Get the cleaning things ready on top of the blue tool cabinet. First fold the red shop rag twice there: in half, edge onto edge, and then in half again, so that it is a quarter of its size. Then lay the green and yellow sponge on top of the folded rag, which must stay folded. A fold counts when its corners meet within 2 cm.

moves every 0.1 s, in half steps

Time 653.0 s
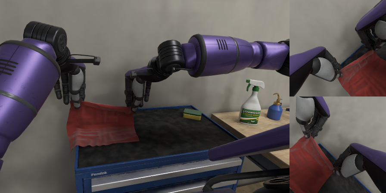C519 R489584449488597521452476584000t525571718i538593721m508585718r478588713l452592691e637515412 L431576433497598521511521403000t526429718i538408721m507412720r478412713l452409691e424583288

hold
hold
hold
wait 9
R502504489497502499500e487530498 L504502482497500499500
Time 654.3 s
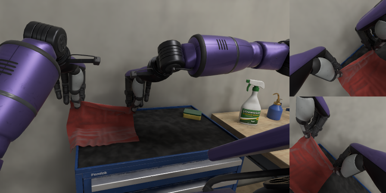C519 R489584449488597521452476584000t525571718i538593721m508585718r478588713l452592691e637515412 L431576433497598521511521403000t526429718i538408721m507412720r478412713l452409691e424583288

R503510480495504498500e483530495 L508508463496498499500
R503514473494504496500 L509510454496498499500
R502512471494504496500 L510512456496498499500
R506518470494504496500 L512520457493498498500
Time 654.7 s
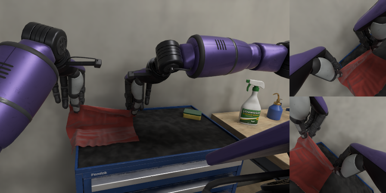C519 R489587445491598517454481587000t525571718i538593721m508585718r478588713l452592691e635517411 L433578425497598519513519403000t526429718i538408721m507412720r478412713l452409691e423582280

R508522469494504496500 L511530455490498497500
R507522468492506496500 L511534454490498497500
R507520466492506495500 L511534454490498497500
R506522470492504495500 L510536462489498498500
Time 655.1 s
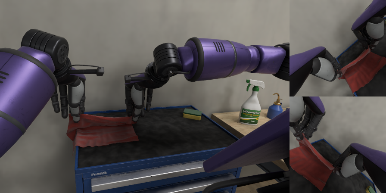C519 R491592438494599512457486589000t525571718i538593721m508585718r478588713l452592691e633519409 L436585416497599515515515402000t526429718i538408721m507412720r478412713l452409691e422582270

R505524479492504496500 L506536470489498498500
R505524483492504496500 L506538475489498498500
R505522483494504496500 L504536475490498497500
L502520482
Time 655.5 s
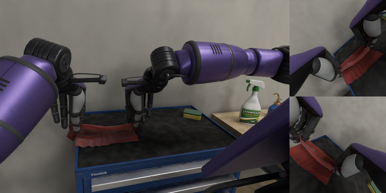C519 R492598434497600507460492591000t525571718i538593721m508585718r478588713l452592691e631521408 L437593411498600509517509402000t526429718i538408721m507412720r478412713l452409691e422582266

R502502495
hold
hold
R501498496
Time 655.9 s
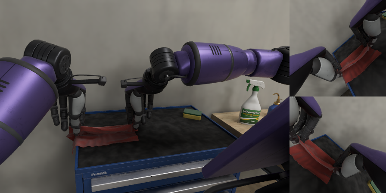C519 R492598434498600507460493591000t525571718i538593721m508585718r478588713l452592691e631522408 L437594410499600507517508402000t526429718i538408721m507412720r478412713l452409691e422582266

hold
L501498496
R501498496
R501498496
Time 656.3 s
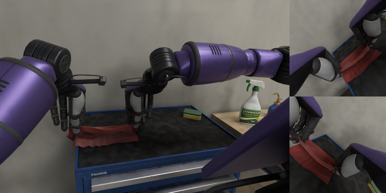C519 R492598433498600507460493591000t525571718i538593721m508585718r478588713l452592691e630521408 L437594410499600507517507402000t526429718i538408721m507412720r478412713l452409691e422582266

hold
hold
hold
hold
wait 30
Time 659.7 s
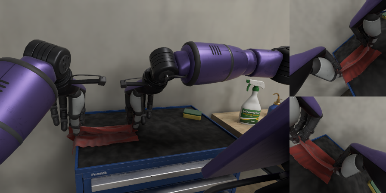C519 R492598433498600507460493591000t525571718i538593721m508585718r478588713l452592691e630521408 L437594410499600507517507402000t526429718i538408721m507412720r478412713l452409691e422582266

R502502495497500499500 L500504494497500499500
R501506491495500498500 L500510494494500500500
R500508489493500498500 L500514494494500500500
R500508489495500498500 L501514496494500500500
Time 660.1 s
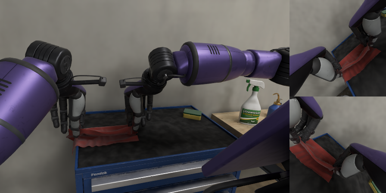C519 R492600432499600503460497592000t525571718i538593721m508585718r478588713l452592691e630523408 L437596409499600503517503401000t526429718i538408721m507412720r478412713l452409691e422582267

R503506490495500498500 L502514493495500498500
R502506489495500498500 L502512493495500498500
hold
L499502498
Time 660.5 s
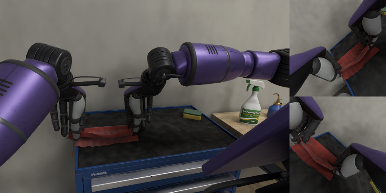C519 R492601430501600500460500592000t525571718i538593721m508585718r478588713l452592691e629524407 L437599409500600500517500401000t526429718i538408721m507412720r478412713l452409691e422582269

hold
R501498497 L501498496
L501498496
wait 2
R502500499
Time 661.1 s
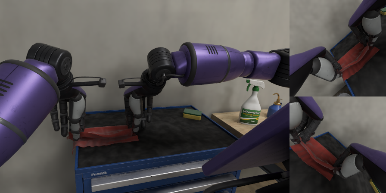C519 R492601430501600500460500592000t525571718i538593721m508585718r478588713l452592691e629524407 L437599409500600500517500401000t526429718i538408721m507412720r478412713l452409691e422582269

hold
hold
hold
hold
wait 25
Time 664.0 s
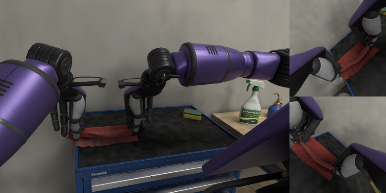C519 R492602431501600500460500592000t525571718i538593721m508585718r478588713l452592691e629524407 L437599409500600500517500401000t526429718i538408721m507412720r478412713l452409691e422582269

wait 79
R501502497497500499500
R501504497495500498500
R501508497493500498500
R501508496493500498500
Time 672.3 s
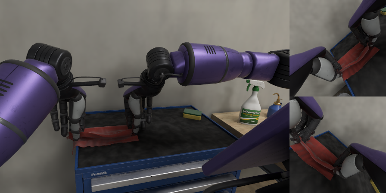C519 R492603430502600497460504592000t525571718i538593721m508585718r478588713l452592691e628525407 L437599409500600500517500401000t526429718i538408721m507412720r478412713l452409691e422582269

hold
R501500497
hold
hold
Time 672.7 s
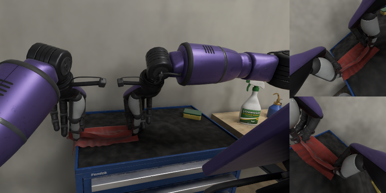C519 R492603430502600495460505592000t525571718i538593721m508584718r478588713l452592691e628526406 L437599409500600500517500401000t526429718i538408721m507412720r478412713l452409691e422582269

Rm500496498
Rt504520493i498486495m500500499r500503500l500503500
Rt502503497i499500497m499513502r499511500l500509500
Rt502487500i499510499m500520502r499521501l500519500
Ri499515498m500517501r500516500l501513499
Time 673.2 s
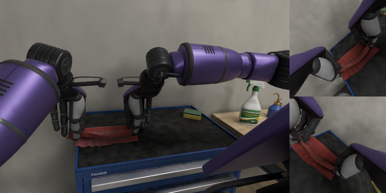C519 R492603430502600495460505592000t525570716i537596720m507596719r478599713l452601691e628526407 L437599409500600500517500401000t526429718i538408721m507412720r478412713l452409691e422582269

Rt502481501i499517499m500515500r501511500l501511500
Rt500492500i500515499m500508500l500506500
Rt500497500i500509500m500504501
Ri500508500
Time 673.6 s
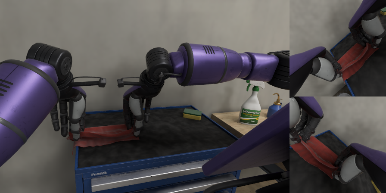C519 R492603430502600495460505592031t527554717i536612718m507610719r479610713l452613691e628526407 L437599409500600500517500401000t526429718i538408721m507412720r478412713l452409691e422582269

Rt500506500i500501501m500499500r500497500l500498500
R502498495t501511498i500496500m500498499l500497500
Rt501517496i500490499m500497498
R504500492t501514495i500491498m500496498
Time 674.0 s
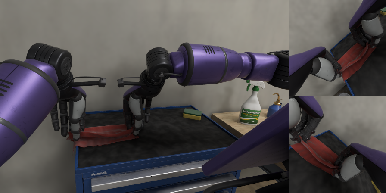C519 R492603430502600496460505592018t527565716i536611718m507607718r479607713l452611691e628526407 L437599409500600500517500401000t526429718i538408721m507412720r478412713l452409691e422582269

R504498492t500506498i500496499m500498499l500499500
R505498492t499497501i500501500r500499500
R505496492t499493503i500503501m500501501l500499500
R504498492t499492502i500503501m500502501
